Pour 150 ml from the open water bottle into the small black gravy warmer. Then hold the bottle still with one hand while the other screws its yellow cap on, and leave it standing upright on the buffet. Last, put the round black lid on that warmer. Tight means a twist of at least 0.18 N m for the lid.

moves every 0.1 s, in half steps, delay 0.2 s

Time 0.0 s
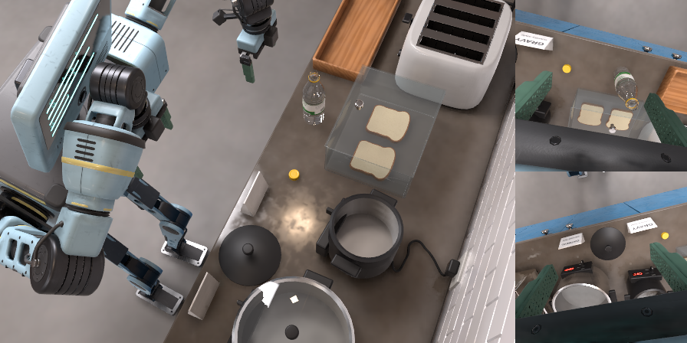C563 R428726385501600500543499590110e404705319 L480757460500600501543500590110e441712525

hold
L499504504498496501500
L500508508497492503500
L500516515494488508500
L498522521491480511500
L497528528489474511500
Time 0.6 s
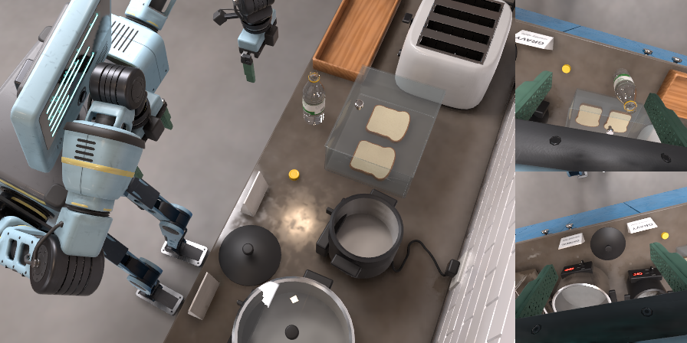C563 R428726385501600500543499590110e404705319 L480759462497600498537503593110e440715527

L499530534487472512500
L499532534485470514500
L499534534486470516500
L499534534487470514500
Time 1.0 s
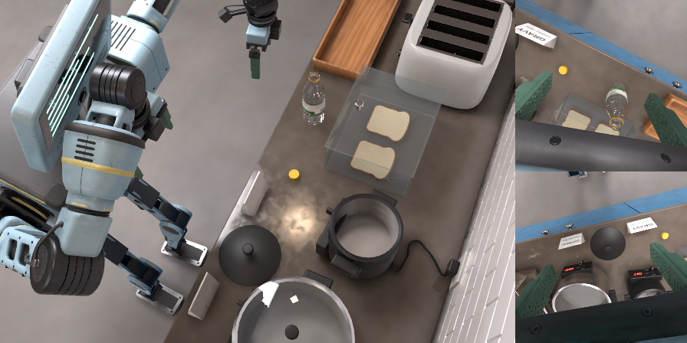C563 R428726385501600500543499590110e404705319 L480766469489598486516516597110e439731535

L499532534487470514500
L499532534486470516500
L501534533486470516500e498620492
L500534531487470514500e479580500
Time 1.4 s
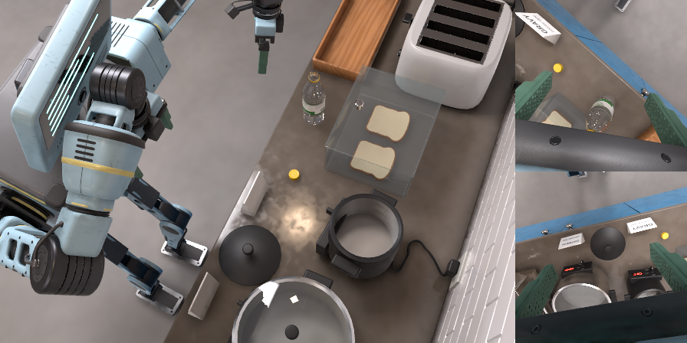C563 R428726385501600500543499590110e404705319 L480773476483594472491527596110e441759537

L499532534487470514500e465556508
L499530534487470514500e465544508
L502530529488470516500e465534508
L507530525485470514500e463522510
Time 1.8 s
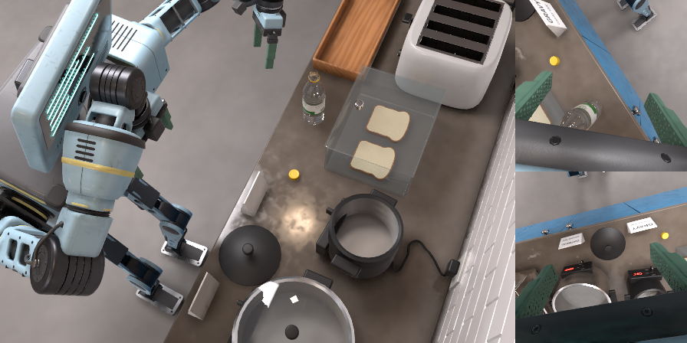C563 R428726385501600500543499590110e404705319 L480781483481588456463535586110e434774538

L508528521485470514500e460512513
L507528519487470514500e464506512
L511524516487472514500e468502511
L513526511485470514500e469506509
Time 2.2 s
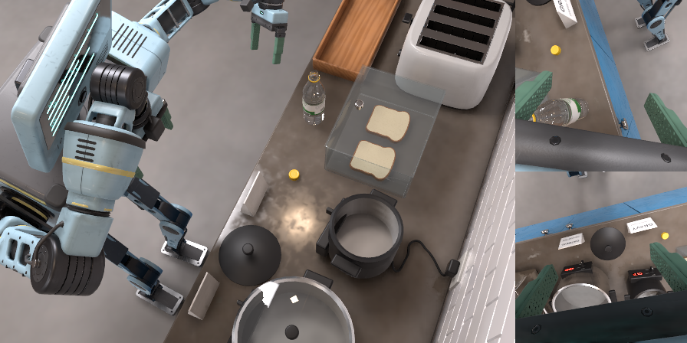C563 R428726385501600500543499590110e403705319 L481786487483581444443538573110e426778540

L515524508485470514500
L516524506487470514500
L519522501487470514497
L520522499485470514500
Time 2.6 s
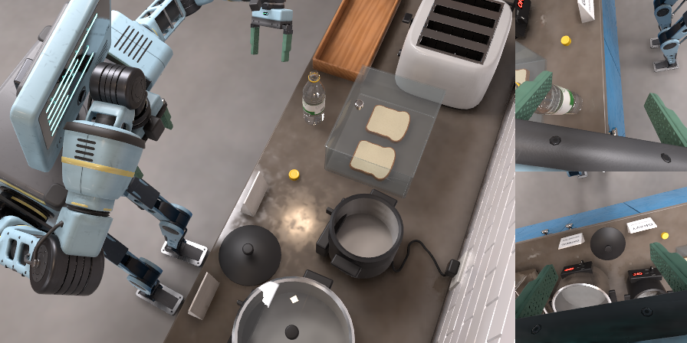C563 R428726385501600500543499590110e404705319 L484792489489572432424538553110e420781541

L522520496485470514500
L523520494485470514500
L525518491485470513497
L524518489485470514507
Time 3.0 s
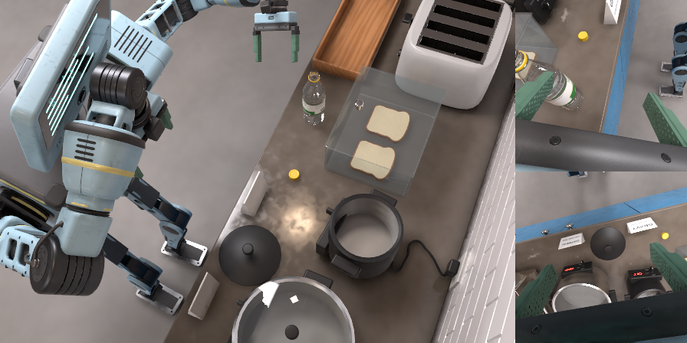C563 R428726385501600500543499590110e404705319 L490797488499562422409532527104e418785540

L526518489485470514500
L526518491487468514500
L527518493487468514500
L527520493485470513500
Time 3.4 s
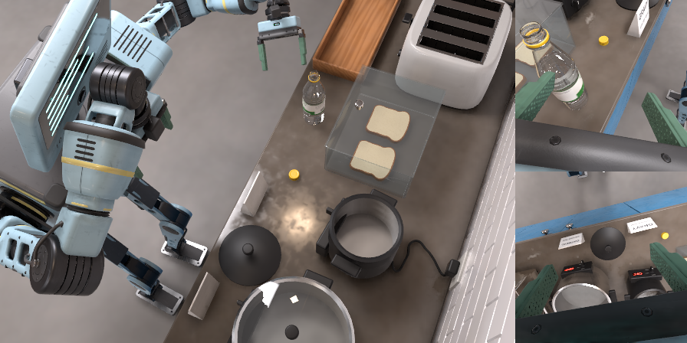C563 R428726385501600500543499590110e404705319 L496801486512554417403523501104e415790539

L527520493485470513497
L525520493485470514500
L525518491487470514500e485512498
L523518492487472512500
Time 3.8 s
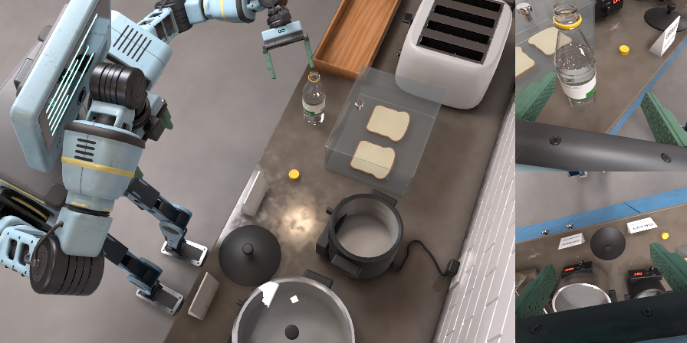C563 R428726385501600500543499590110e404705319 L501805484526547416403511477101e412794537

L521514494489476511500
L518510497492482508500
L510510497495488505500
L504506499497492503500
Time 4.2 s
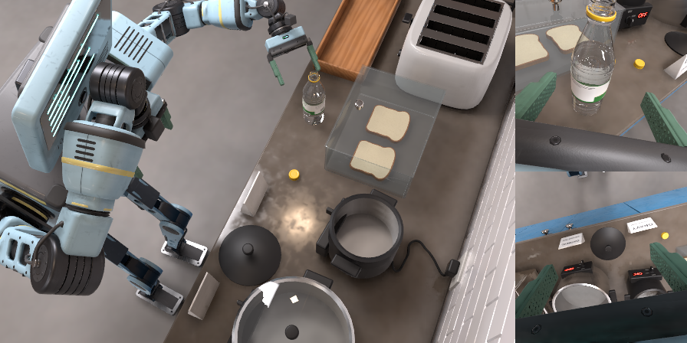C563 R428726385501600500543499590110e404705319 L506808483536543417408501461101e410796536

hold
hold
L502502499
L508512492
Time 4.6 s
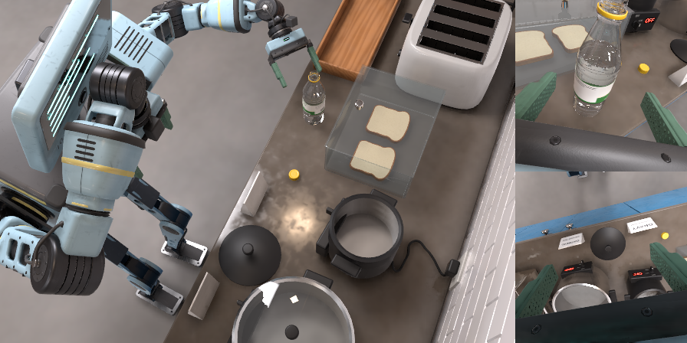C563 R428726385501600500543499590110e404705319 L506809483538542418409500458101e409797536

L517524481
L524536468
L528542457
L530538450
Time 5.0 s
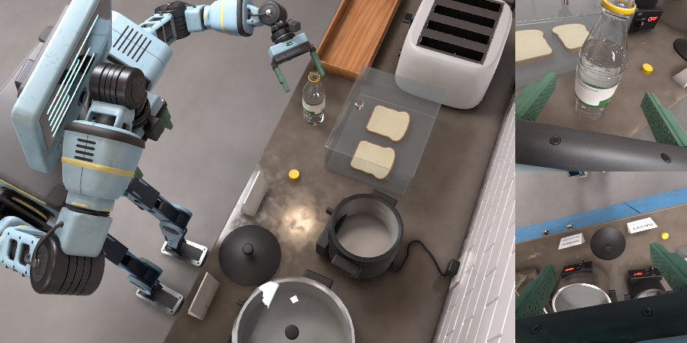C563 R428726385501600500543499590110e404705319 L509814478537542418409500459101e413798535

L527532447
L519524457
L513516472
L506506486
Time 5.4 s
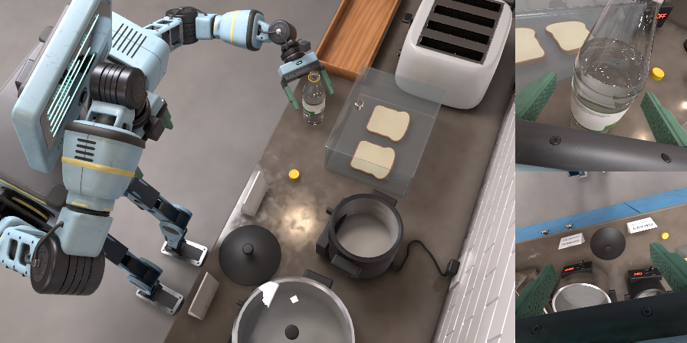C563 R428726385501600500543499590110e404705319 L515821468537542418409500459101e419800532

hold
hold
L500500500500500500460
L500500500500500500460
